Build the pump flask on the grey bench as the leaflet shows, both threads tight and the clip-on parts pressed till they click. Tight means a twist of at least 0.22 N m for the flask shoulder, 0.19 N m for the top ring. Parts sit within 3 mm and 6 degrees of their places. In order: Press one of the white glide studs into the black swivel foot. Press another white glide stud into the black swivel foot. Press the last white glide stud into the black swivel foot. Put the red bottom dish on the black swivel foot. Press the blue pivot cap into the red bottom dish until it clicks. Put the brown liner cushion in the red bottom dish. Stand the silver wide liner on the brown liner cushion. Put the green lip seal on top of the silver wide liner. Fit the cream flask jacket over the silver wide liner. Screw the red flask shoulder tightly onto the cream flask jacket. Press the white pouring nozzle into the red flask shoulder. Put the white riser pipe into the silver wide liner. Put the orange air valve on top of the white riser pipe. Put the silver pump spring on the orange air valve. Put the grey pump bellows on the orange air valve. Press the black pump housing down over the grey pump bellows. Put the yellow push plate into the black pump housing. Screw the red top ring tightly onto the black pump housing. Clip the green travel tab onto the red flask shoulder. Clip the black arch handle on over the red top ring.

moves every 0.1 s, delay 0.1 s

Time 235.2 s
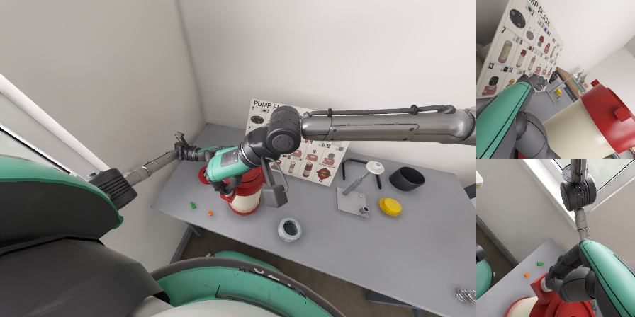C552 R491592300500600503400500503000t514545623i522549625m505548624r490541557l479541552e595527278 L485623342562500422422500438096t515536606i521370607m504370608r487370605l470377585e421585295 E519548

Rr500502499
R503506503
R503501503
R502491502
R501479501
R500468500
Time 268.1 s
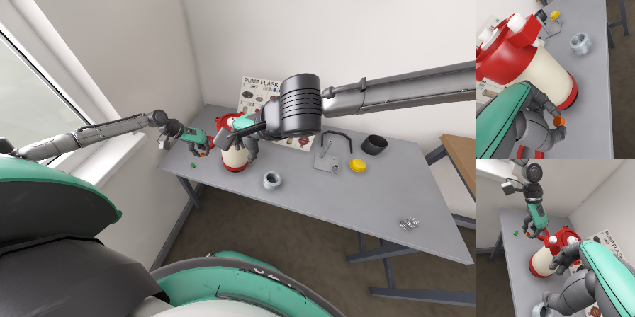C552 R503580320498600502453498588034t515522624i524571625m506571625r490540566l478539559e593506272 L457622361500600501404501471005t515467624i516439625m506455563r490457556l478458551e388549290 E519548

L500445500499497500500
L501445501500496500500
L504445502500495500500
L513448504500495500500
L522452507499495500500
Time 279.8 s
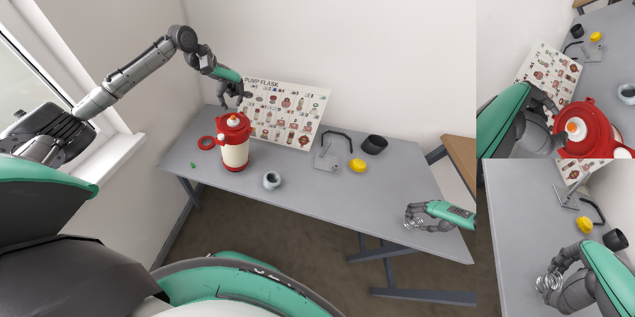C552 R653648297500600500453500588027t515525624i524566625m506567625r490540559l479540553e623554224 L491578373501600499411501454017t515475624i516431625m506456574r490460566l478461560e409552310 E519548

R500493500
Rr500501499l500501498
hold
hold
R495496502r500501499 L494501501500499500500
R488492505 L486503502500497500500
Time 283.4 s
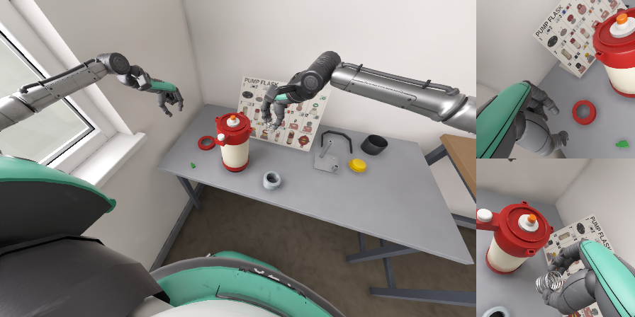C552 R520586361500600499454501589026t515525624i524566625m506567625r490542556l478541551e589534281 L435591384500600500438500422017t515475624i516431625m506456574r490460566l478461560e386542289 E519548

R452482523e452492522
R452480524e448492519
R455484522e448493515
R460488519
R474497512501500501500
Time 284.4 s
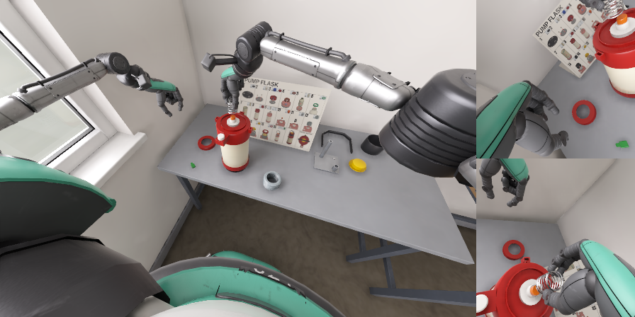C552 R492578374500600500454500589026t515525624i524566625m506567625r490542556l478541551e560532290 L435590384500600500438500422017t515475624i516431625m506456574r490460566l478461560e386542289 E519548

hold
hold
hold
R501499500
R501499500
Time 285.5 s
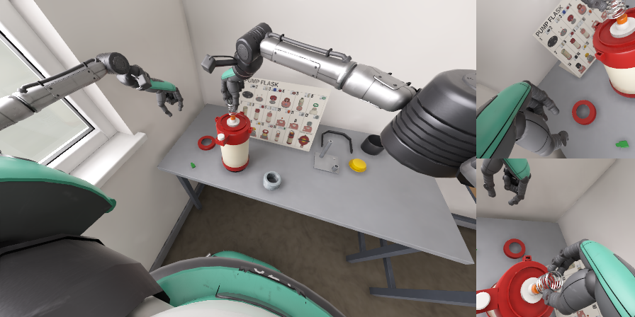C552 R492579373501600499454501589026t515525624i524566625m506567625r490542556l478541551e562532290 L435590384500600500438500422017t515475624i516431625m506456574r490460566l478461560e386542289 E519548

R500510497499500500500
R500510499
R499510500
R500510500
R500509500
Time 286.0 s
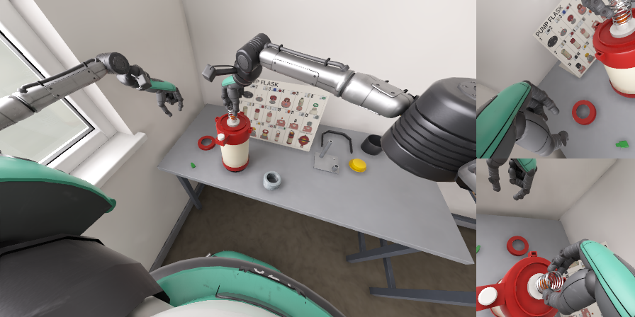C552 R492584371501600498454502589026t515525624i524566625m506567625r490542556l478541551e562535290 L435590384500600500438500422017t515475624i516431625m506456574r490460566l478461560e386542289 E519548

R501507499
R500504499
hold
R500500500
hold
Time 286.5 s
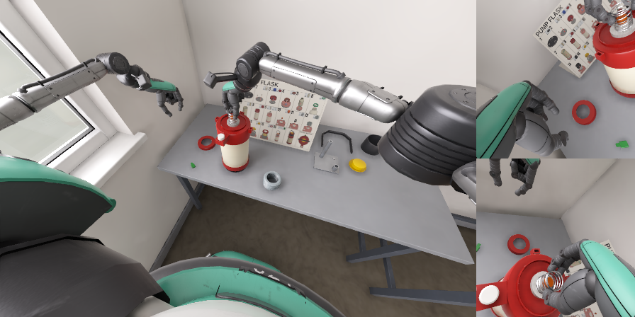C552 R492587371501600498454502589026t515525624i524566625m506567625r490542556l478541551e562536289 L435590384500600500438500422017t515475624i516431625m506456574r490460566l478461560e386542289 E519548

hold
Rt500504499i499498499m500498499
Rt500501500i500500501m500499500
R500500500t500499500i500501500m500501500
Rt500499500i500502500m500502500
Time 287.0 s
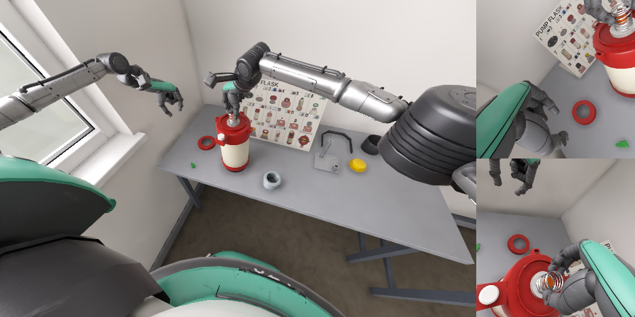C552 R492587371501600498454502589028t515524624i524566626m506567625r490542556l478541551e562536289 L435590384500600500438500422017t515475624i516431625m506456574r490460566l478461560e386542289 E519548

Rt500498500i500502500m500503500
Rt500497500i500503500m500503500
Rt500494500i500508500m500506500r500500503l500500502
Rt500496500m500506500r500499504l500499503
Rm500504500r500497505l501498506
Rr500499505l500499504
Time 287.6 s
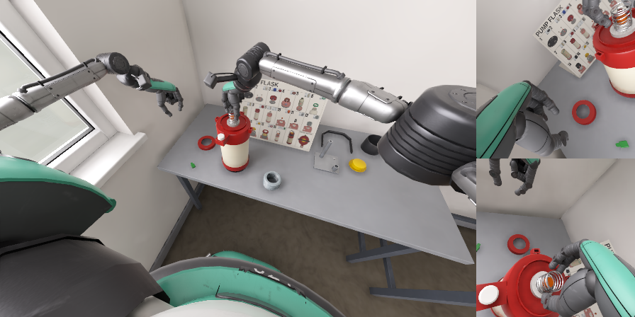C552 R492587371501600498454502589042t515518624i524575626m506575625r490541559l478541553e562536289 L435590384500600500438500422017t515475624i516431625m506456574r490460566l478461560e386542289 E519548

Rr500500504l500500503
Rr500501503l500500502
R500496500r500500502
R500491500r500500502l501500501
R500483500l501500501
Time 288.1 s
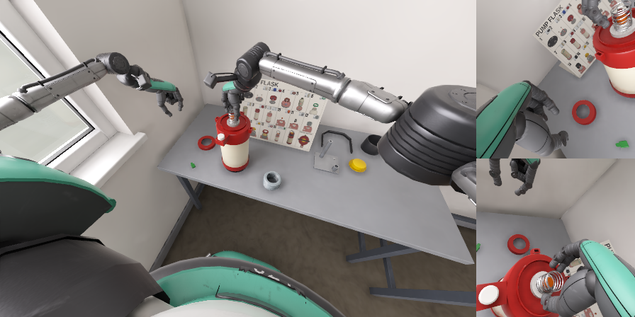C552 R492586371501600498454502589043t515517624i524576626m506576625r490540565l478540558e562535289 L435590384500600500438500422017t515475624i516431625m506456574r490460566l478461560e386542289 E519548

R500474499e499485501
R500472499l500499501
R500476500
R500487500
R500493500
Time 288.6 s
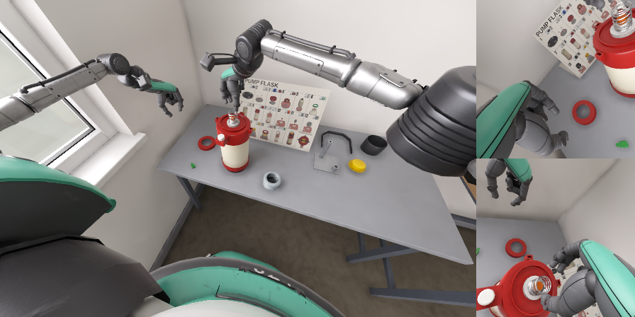C552 R492576372501600498454502589043t515517624i524576626m506576625r490541566l479539559e562531290 L435591384500600500438500422017t515475624i516431625m506456574r490460566l478461560e386542290 E519548

hold
hold
hold
R506501496500501500500t500499500i500502500m500502500
R513502492500502500500t500498500i500503500m500503500
R524504484500504500500t500494500i500507500m500507500
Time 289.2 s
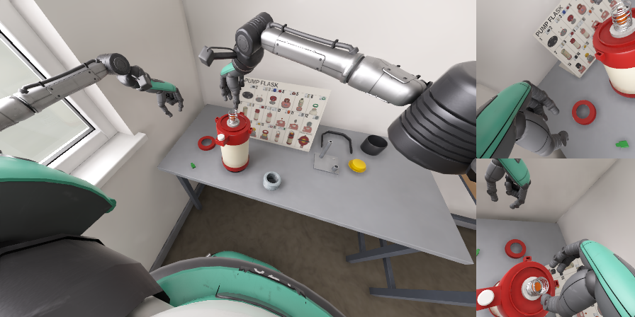C552 R493575371501600498455502589045t515517624i524577626m506577625r490541566l479539559e565530289 L435591384500600500438500422017t515475624i516431625m506456574r490460566l478461560e387542289 E519548

R534506477500506500500t500498500i500502500m500502500e544498489
R543509472500508500500t500494500i500505500m500506500e551498484
R546511469500509500500t500497500i499502500m500502500e552499479
R545517469500510500500t500492500i499507500m500507500e549504476
R543524471500510500500t500498500i500502500m500501500e542507476
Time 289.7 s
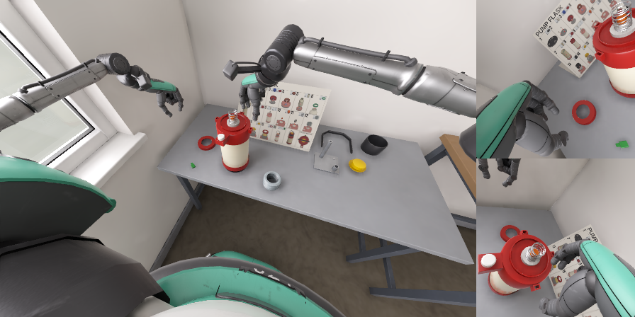C552 R512579359500600499466501594058t515511624i524583626m506584625r490541566l479539559e589530281 L435591384500600500438500422017t515475624i516431625m506456574r490460566l478461560e386542289 E519548

R538535475499511500500t500494500i500506500m500506500
R532542478499511500500t500497500i500502500m500502500
R525549483500510500500t500492500i500507500m500508500
R519553487500509499500t500497500i500502500m500502500e510522490
R515556490500509499500t500493500i500507500m500507500e503523494
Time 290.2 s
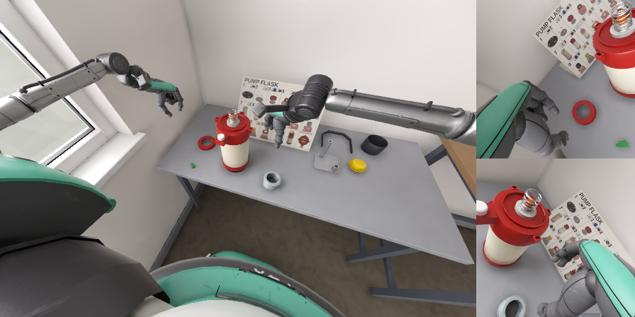C552 R528598348500600500483500599074t515502625i524591626m507592625r490541566l479539559e601539272 L435591384500600500438500422017t515475624i516431625m506456574r490460566l478461560e386542289 E519548

R513556492500510500500t500497500i500503500m500503500e500525495
R512556492500509500500t500492500i500508500m500508500e498528495
R511556492500509500500t500497500i500503500m500503500e496529495
R510553493501508500500t500496500i500504500m500505500e495527496
R509547494501507500500
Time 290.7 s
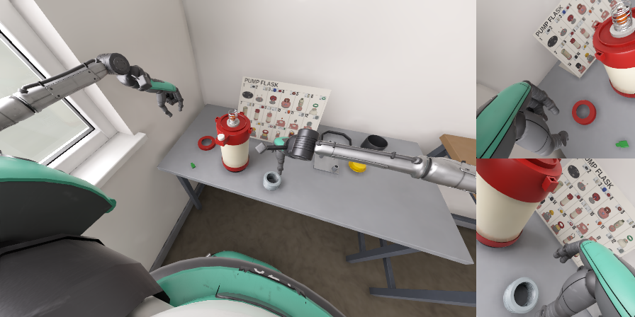C552 R534627344500600499499501600089t515494625i524599626m507599625r490541566l479539559e600552270 L435591384500600500438500422017t515475624i516431625m506456574r490460566l478461560e386542289 E519548

R505536496
R502522498
R500510500
hold
hold
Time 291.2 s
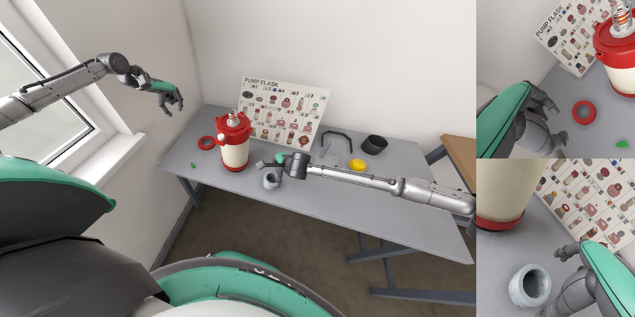C552 R536639343500600500503500600094t515492624i524601626m507601625r490541566l479539559e598558269 L435590384500600500438500422017t515475624i516431625m506456574r490460566l478461560e386542289 E519548

hold
R496505498
R492512497m500499500
R490521496t500503501i500501500
R492525497t500508502i500499500m500496500r500500498l500501499e488512503
R496524498t501500500i500500499m499500500r499500500l500501500
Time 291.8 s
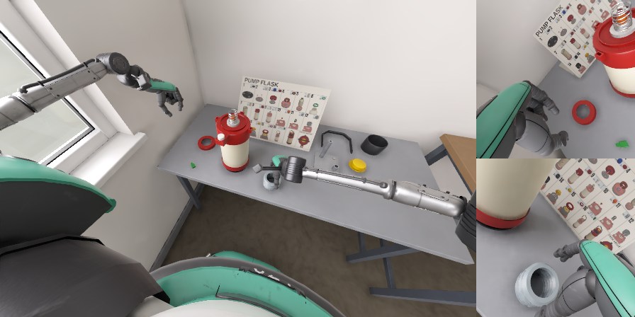C552 R533645342500600500503500600092t515494625i524601626m507601625r490541566l479539559e595562270 L435591384500600500438500422017t515475624i516431625m506456574r490460566l478461560e386542289 E519548

R499518500t500505501i499500500m500497500r500500499l500500499
R500511499t500512501i500498500m500494500r500500497l500500498
R500504499t500518502i500495501m500491500l501500497
Rt500492498i501506498m500504500r500500502l501500501
Ri501510497m500499500
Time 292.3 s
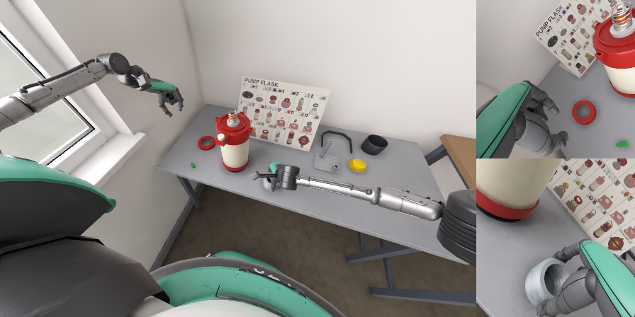C552 R532652341500600500503500600073t515505627i523594628m506592625r490540563l479539557e593564270 L435591384500600500438500422017t515475624i516431625m506456574r490460566l478461560e386542289 E519548

Rm500495500
R500500500500501499500t500496499m500496500l500500501
Rm500495500
R500499500500500500500i500504499m500495500
R500499500
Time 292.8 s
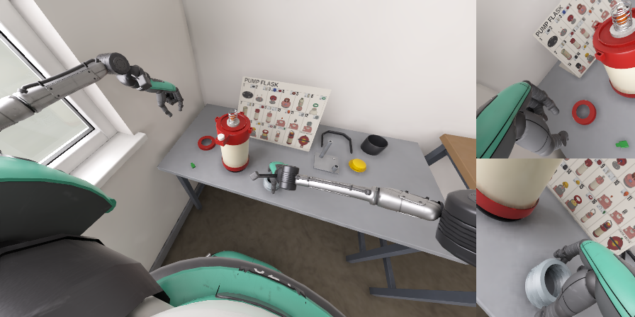C552 R533652341501600500504500600086t515494624i524601626m506589626r490541566l479539559e592565270 L435591384500600500438500422017t515475624i516431625m506456574r490460566l478461560e386542289 E519548

Rm500495500
Rm500495500
Rm500495500
Rm500495500
Rm500495500
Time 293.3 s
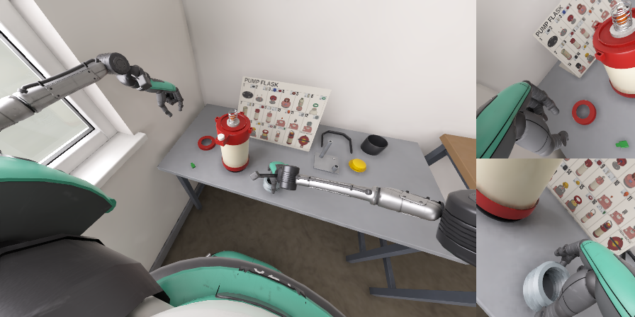C552 R533652341500600500504500600084t515493624i524604625m506581626r490541566l479539559e593564270 L435591384500600500438500422017t515475624i516431625m506456574r490460566l478461560e386542289 E519548

R500499500m500494500
R500493500t500505501i500498501m500498499
R500487500t500515502i500494502m500495498r500500498l500500498
R500484500t501523502i499490502m500492497r500500497
R500485500t500522502i499491502m500488497r500500497l501500497
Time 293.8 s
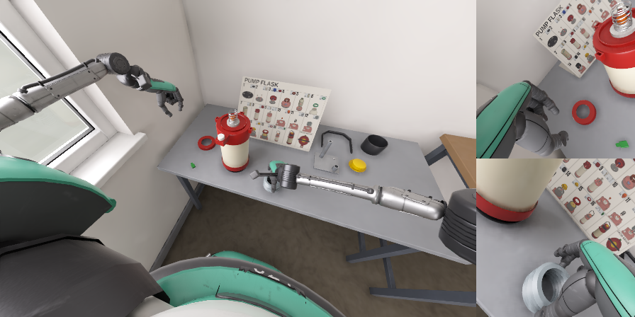C552 R532649341500600500504500600077t515498625i524600626m506580625r490541565l479539558e594563270 L435591384500600500438500422017t515475624i516431625m506456574r490460566l478461560e386542289 E519548

R501490500t500518501i500494501m500485496r500500497
R500496500t499516501i500497501m500483497r500500497l501501498
Rm500483496r500500497l500500498
Rr500500497l500500498
hold
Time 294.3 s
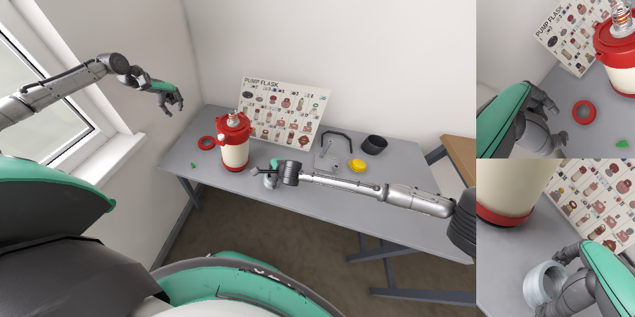C552 R533646341500600500504500600071t516501626i523591628m507582626r490540560l479540554e595562270 L435591384500600500438500422017t515475624i516431625m506456574r490460566l478461560e386542289 E519548

R499496500t498516500r500501497l500501498
R499490501
R497478502500499500500e504487503
R496466503500498500500r499501499l500501499e506481505
R494455505500497499500e507476505
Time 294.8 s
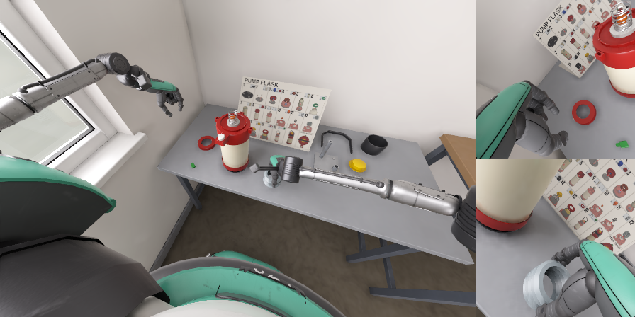C552 R531638342500600500503500600071t515501625i523591628m507581626r490541557l479541552e596558271 L435591384500600500438500422017t515475624i516431625m506456574r490460566l478461560e386542289 E519548

R493449505500496499500e507475505
R492444506500496500500t499516501r500501499l500501499e506472505
R493444506500496500500e505472505
R493444506500496500500e503473505
R493444505500496499500e501474505
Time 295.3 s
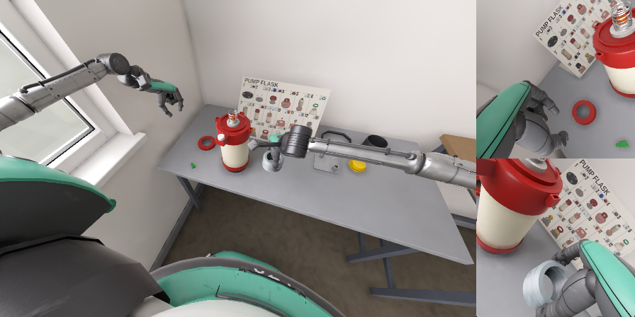C552 R528612345501600501496499600071t515500625i523591628m507581626r490543556l478542551e599545273 L435591384500600500438500422017t515475624i516431625m506456574r490460566l478461560e386542289 E519548

R492444505500497500500e500474504
R492444506500497500500e497474505
R491445507499496500500e496475505
R489446509499496499500e492476507
R483449513500496499500e485477511
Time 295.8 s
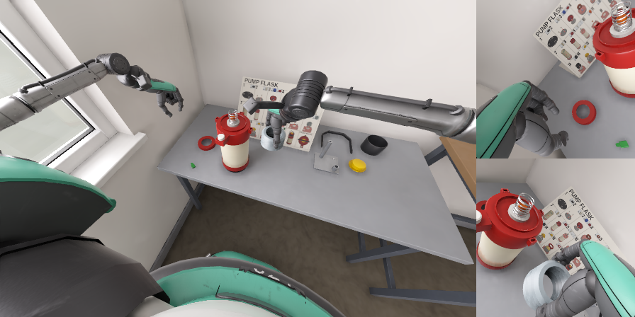C552 R524584348502600500490500599071t515500625i523591628m507581626r490543556l478542551e597532276 L435591384500600500438500422017t515475624i516431625m506456574r490460566l478461560e386542290 E519548

R476454518500496499500
R468465524500495500500
R462476530500495500500
R458487533501496500500
R457494534501497500500e447496520
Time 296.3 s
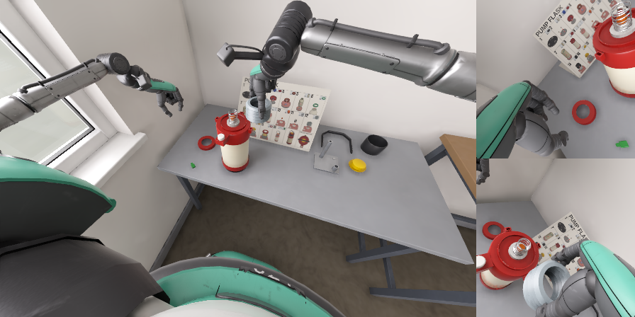C552 R508568361503600500482500598071t515500625i523591628m507581626r490543556l478542551e580526285 L435591384500600500438500422017t515475624i516431625m506456574r490460566l478461560e386542289 E519548

R459500533501497500500
R462502530501497499500
R472507521
R486511511501499500500
R498511505
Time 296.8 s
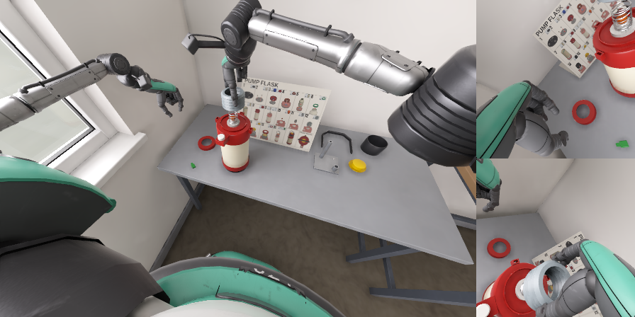C552 R492569372504600500478501598071t515500625i523591628m507581626r490543556l478542551e560526290 L435591384500600500438500422017t515475624i516431625m506456574r490460566l478461560e387542289 E519548

hold
R501502500
R500500499501500500500
hold
hold
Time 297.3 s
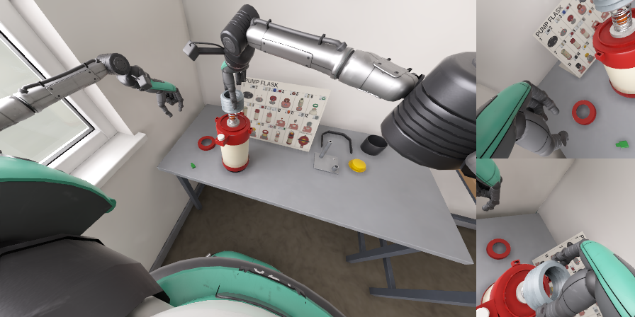C552 R492572373503600501478500598071t515500625i523591628m507581626r490543556l478542551e558528290 L435591384500600500438500422017t515475624i516431625m506456574r490460566l478461560e386542289 E519548

R500505501
R499511501
R499522500
R499528500
R500528500
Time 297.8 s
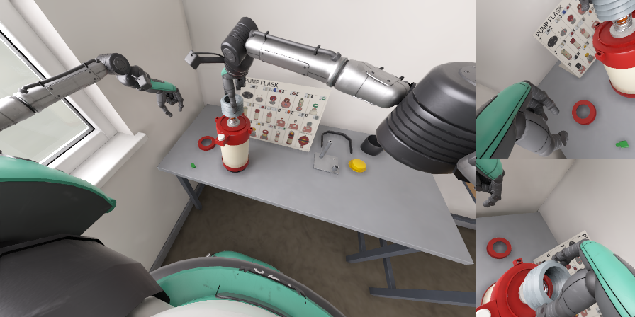C552 R492579373503600501478500598071t515500625i523591628m507581626r490543556l478542551e558532290 L435591384500600500438500422017t515475624i516431625m506456574r490460566l478461560e386542289 E519548

R500522500e500507500
R500516499
R500512500500500500500
R500509500t499516501m499484497
R500508500
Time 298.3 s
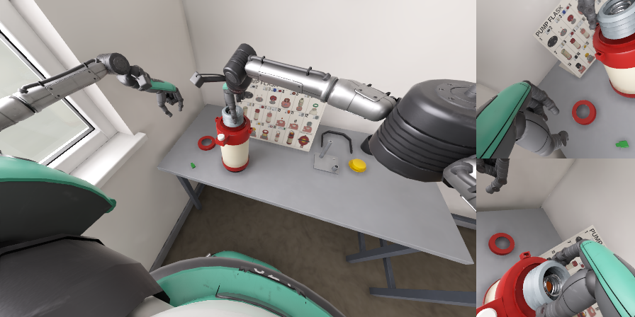C552 R492587373503600501478500598071t515500625i523591628m507581626r490543556l478542551e558534290 L435591384500600500438500422017t515475624i516431625m506456574r490460566l478461560e386542289 E519548

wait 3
R501502500
hold
Rt499508501m500492499
R500501500t500501500m500499500
R500500500t500499500i500501500m500501500
Rt500499500i500502500m500502500
R500497500t500498501m500502500
R501492499t500498500m500502500
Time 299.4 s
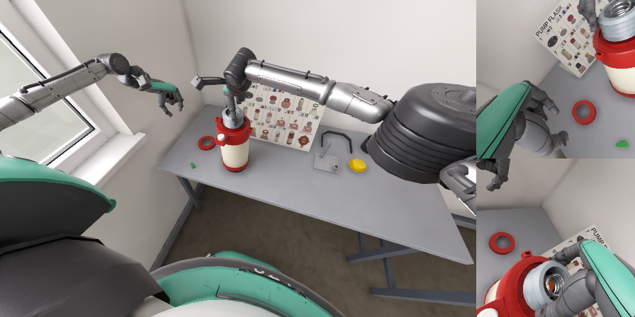C552 R491588373503600501478500598075t515498625i523592628m506583626r490543556l478542551e558535290 L435591384500600500438500422017t515475624i516431625m506456574r490460566l478461560e386542289 E519548

R500483499t500492499i500507499m500511500r500500503l501498502
R500473500t500492498i500510497m500516499r500499504l500499503
R500471500i501510497m500517499r500497504l501498505
R500476500t500499500i501508498r500498505l500499504
R500486499r500500504
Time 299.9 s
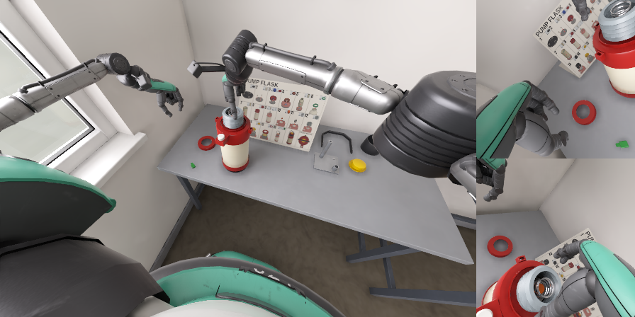C552 R492579373503600501478500598096t515489623i524602625m506602625r490540560l478540555e558531290 L435591384500600500438500422017t515475624i516431625m506456574r490460566l478461560e386542289 E519548

Rr500501503l500500502
Rr500500502
Ri500499500r500500502l500500502
hold
R500499500r500500501l501500501 L501500499
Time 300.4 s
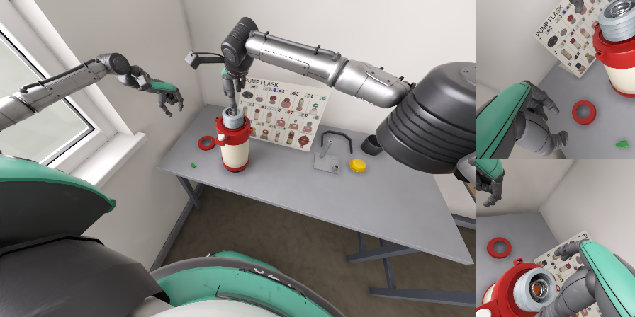C552 R492576373503600501478500598096t515490624i524604625m506604625r490541565l478540559e558530290 L435591384500600500438500422017t515475624i516431625m506456574r490460566l478461560e386542289 E519548

R500496500 L503502495500503500500
R500492500l501499501 L506505489500507500500
R500486500 L513511479500513500500
R500483500 L519516470500519500500
R500484499 L523520462500524500500
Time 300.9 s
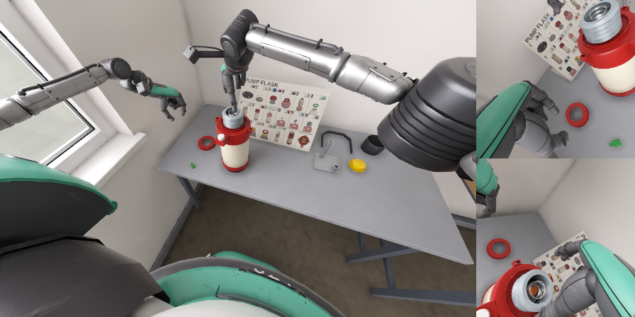C552 R491572373503600501478500598096t515490624i524604625m506604625r490540566l479539560e558529290 L439594379500600500429500430017t515475624i516431625m506456574r490460566l478461560e385541288 E519548

R500488499e500490499 L525522459500526500500
Re499493500 L525522460500526500500
L523519464500523500500
L517514474500517500500
L511509483500511499500
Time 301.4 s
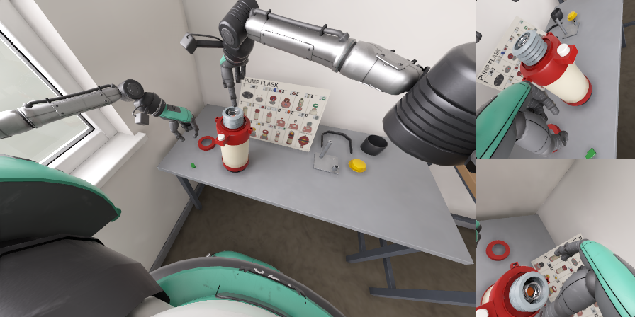C552 R491569373503600501478500598096t515490624i524604625m506604625r490540566l479539560e558526290 L450604360499600501406499465017t515475624i516431625m506456574r490460566l478461560e384540285 E519548

L505504492499505499500
L501501497499502500500
L500499500
hold
hold
B502499502
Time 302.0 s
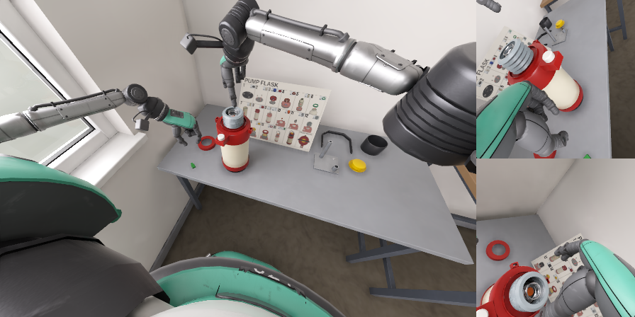C552 R491569373503600501478500598096t515490624i524604625m506604625r490540566l479539560e558526290 L452606357499600500404499471017t515475624i516431625m506456574r490460566l478461560e384541285 E519548

B507496509
B515492519
R502500502 B523487529
B530484538
B535481545
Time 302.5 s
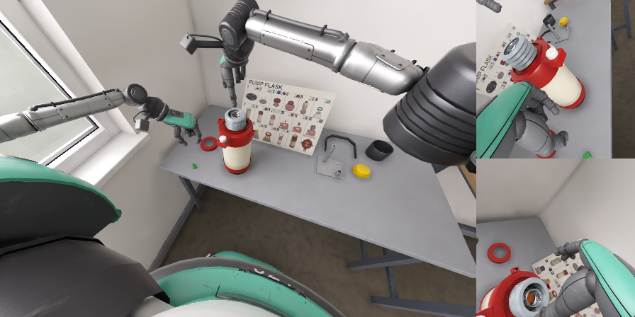C552 R492568373504600501478499598096t515490624i524604625m506604625r490540566l479539560e559526292 L453606358500600500404500471017t515475624i516431625m506456574r490460566l478461560e385541285 E519548

B539479550
B541478553
B541479553
B539480550
B536481546
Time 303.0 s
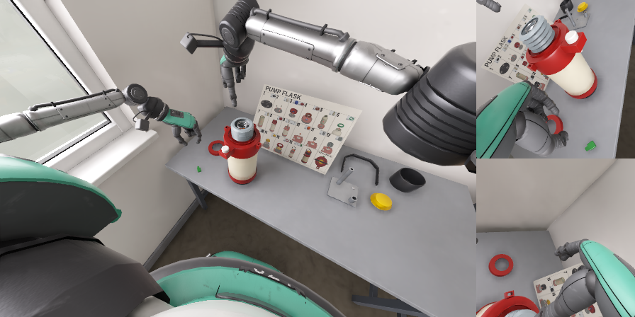C552 R491569373503600501478500598096t515490624i524604625m506604625r490540566l479539560e558526292 L452606357499600500404499471017t515475624i516431625m506456574r490460566l478461560e384541285 E519548

B531483539
B524487531
B515491520
B507496510
hold
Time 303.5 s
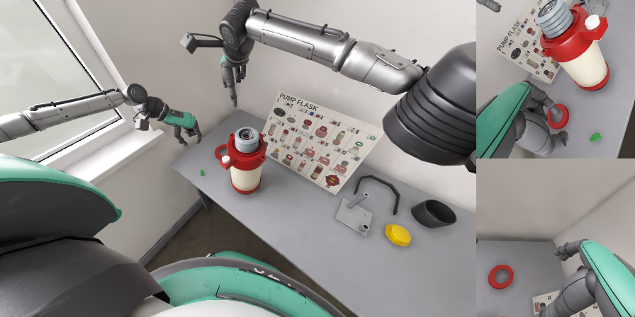C552 R491569373503600501478500598096t515490624i524604625m506604625r490540566l479539560e557526289 L452606357499600500404499471017t515475624i516431625m506456574r490460566l478461560e383541285 E519548

hold
hold
hold
hold
hold
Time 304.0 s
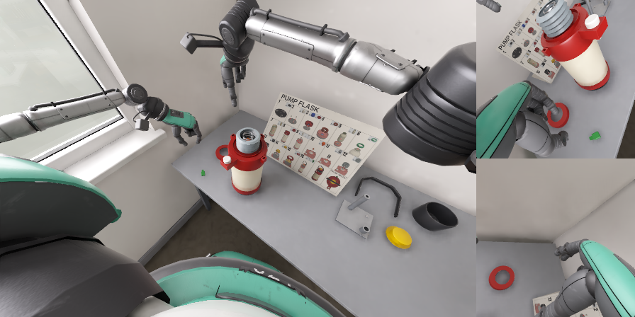C552 R492569373503600501478500598096t515490624i524604625m506604625r490540566l479539560e558526290 L452606357499600500404499471017t515475624i516431625m506456574r490460566l478461560e384541285 E519548

hold
hold
hold
hold
Rt500499500i500501500
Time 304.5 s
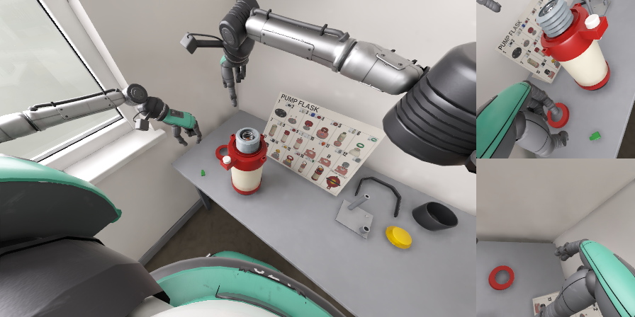C552 R492569373503600501478500598096t515490624i524604625m506604625r490540566l479539560e558526290 L452606357499600500404499471017t515475624i516431625m506456574r490460566l478461560e384541285 E519548

Rt500493497i499508497m500504498r500500503
Rt499485493i498516491m499513494r498507526l500499512
Rt500480488i498521486m499519489r496539547l497517538
Rt502482487i498517486m498517488r498576537l493558540
Rt500488490r499574512l488581511
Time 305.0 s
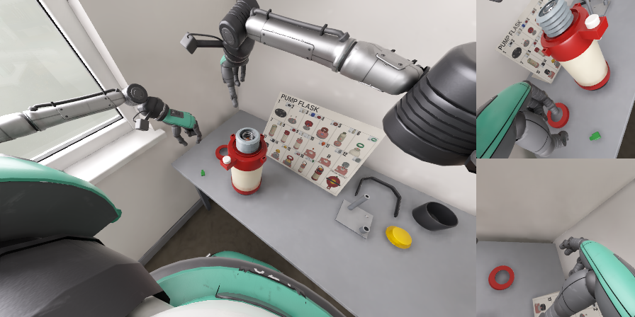C552 R492569373503600501478500598096t515472614i522623614m505620617r490562608l478545590e558526290 L452606357499600500404499471017t515475624i516431625m506456574r490460566l478461560e384541285 E519548

Rt500495495m499508494l493562487
Rt497498497m500505496r501515494l498530480
Rr500511494l501510490
R503500499t499500500m500501500r500508496l501504496
R509502496500501500500t501500500l500502498
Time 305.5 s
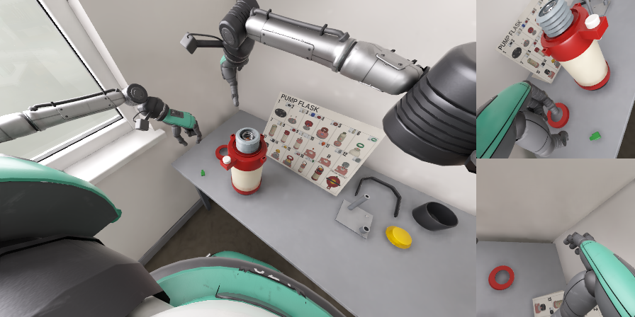C552 R492569373503600501478500598096t514464606i521629607m504630608r488629605l469624584e558526290 L452606357499600500404499471017t515475624i516431625m506456574r490460566l478461560e384541285 E519548

R519505493500502500500t502501501i500499500r500500501l500500501
R531508488500503500500t501504503i500497502m500498501
R541510484500504500500t500501500i500501500r500498502l501498502
R549512481500504501500t500504502i500499501m500497501e552504486
R552513480499504501500t500499500m500498502r500497502l501500500e551503482
